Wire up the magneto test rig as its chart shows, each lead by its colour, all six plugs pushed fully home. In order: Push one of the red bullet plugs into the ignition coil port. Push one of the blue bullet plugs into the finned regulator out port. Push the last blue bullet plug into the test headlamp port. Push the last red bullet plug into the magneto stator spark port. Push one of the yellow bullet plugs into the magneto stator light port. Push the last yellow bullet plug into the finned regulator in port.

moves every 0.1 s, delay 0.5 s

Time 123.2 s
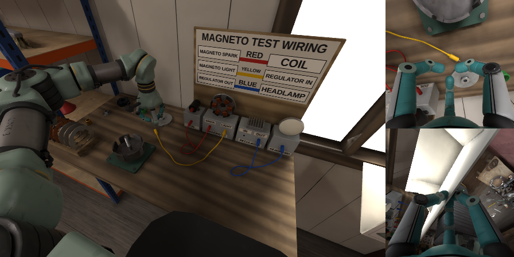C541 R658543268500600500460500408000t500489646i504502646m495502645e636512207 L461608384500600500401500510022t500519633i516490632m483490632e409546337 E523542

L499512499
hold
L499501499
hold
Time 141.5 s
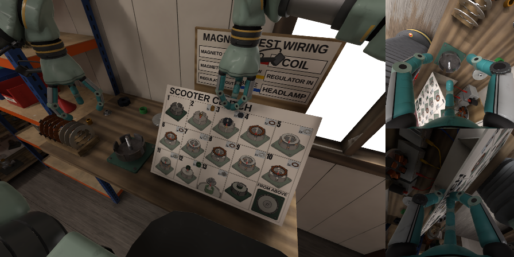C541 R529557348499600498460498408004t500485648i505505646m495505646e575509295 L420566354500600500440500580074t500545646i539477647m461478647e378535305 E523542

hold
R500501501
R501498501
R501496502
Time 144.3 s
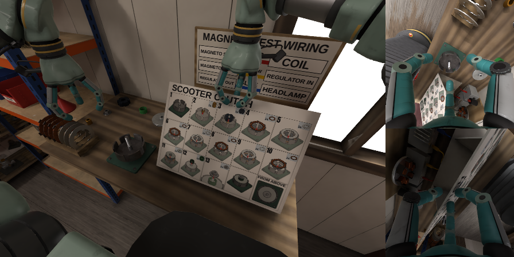C541 R531557352500600500457500410046t500468647i526515647m474517647e572509296 L419566354500600500440500580074t500545646i539477647m461478647e378535305 E523542

R505462489i499499500m506497501
R509454480m506497500
R515454467e516474480
R519458456
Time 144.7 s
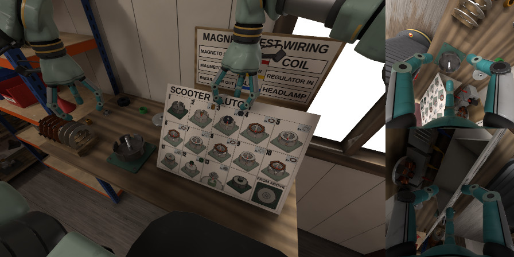C541 R531556352500600500457500410056t500466647i529517647m465520646e572509295 L419566354500600500440500580074t500545646i539477647m461478647e378535305 E523542

R520465448
R520470447
R517476452
R513481461
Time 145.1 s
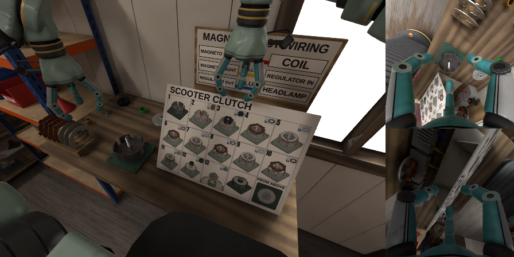C541 R533546349500600500457500410051t500467647i529517647m470517647e572501290 L419566354500600500440500580074t500545646i539477647m461478647e378535304 E523542

R508488474
hold
hold
hold
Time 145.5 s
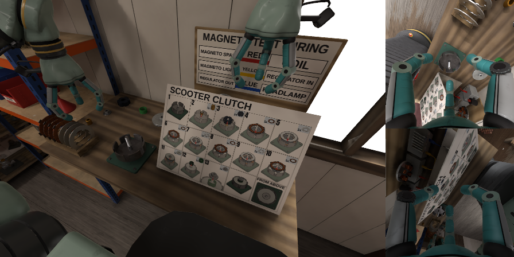C541 R539534334500600500457500410050t500467647i528516647m471516646e585494281 L419566354500600500440500580074t500545646i539477647m461478647e378535305 E523542

hold
hold
hold
hold
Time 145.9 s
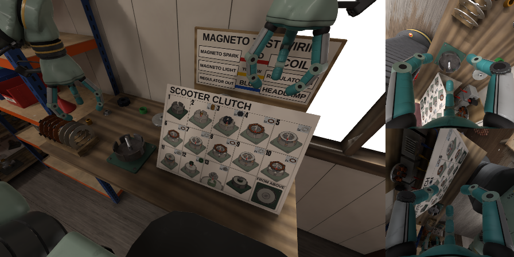C541 R542531326500600500457500410050t500467647i528516647m471516646e589492278 L419566354500600500440500580074t500545646i539477647m461478647e378535305 E523542

hold
hold
hold
hold
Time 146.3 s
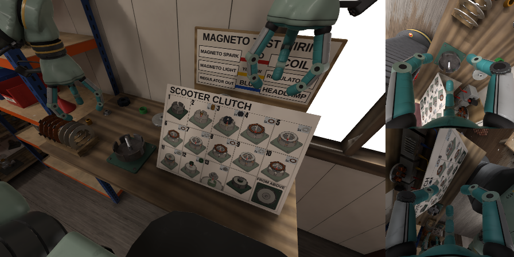C541 R542531326500600500457500410050t500467647i528516647m471516646e589492277 L419566354500600500440500580074t500545646i539477647m461478647e378535305 E523542

hold
hold
hold
hold
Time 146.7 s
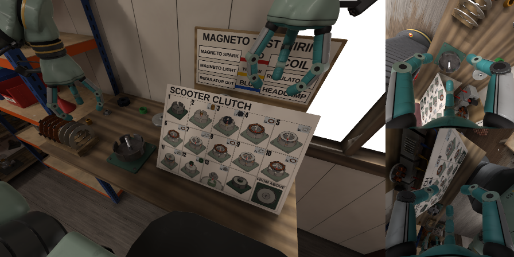C541 R542531326500600500457500410050t500467647i528516647m471516646e589492277 L419566354500600500440500580074t500545646i539477647m461478647e378535305 E523542

hold
hold
hold
hold
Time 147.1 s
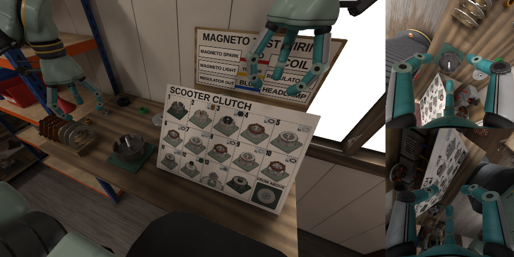C541 R542531326500600500457500410050t500467647i528516647m471516646e589492277 L419566354500600500440500580074t500545646i539477647m461478647e378535305 E523542

done
